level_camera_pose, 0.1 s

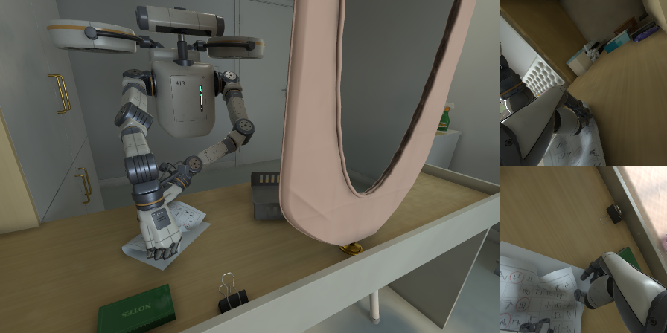R -214 411 479, -35 89 28, 70 45 -56, 10, tips 15 29 124, 15 65 125, 6 43 74, -10 41 66, -21 39 60. L -287 409 565, -22 90 -37, 45 43 78, 0, tips 16 -44 123, 25 -49 125, 6 -48 125, -10 -43 56, -22 -42 51. Camera 438, 1 36 93, 100 -2 0
R446603370465589528570545444010t500500500i500500500m500500500r500500500l500500500 L428602391478590463545543578000t500500500i500500500m500500500r500500500l500500500

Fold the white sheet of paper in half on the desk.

R446600369465589528570545444004t500505500i500497500 Lt500493497i497507497m499505497
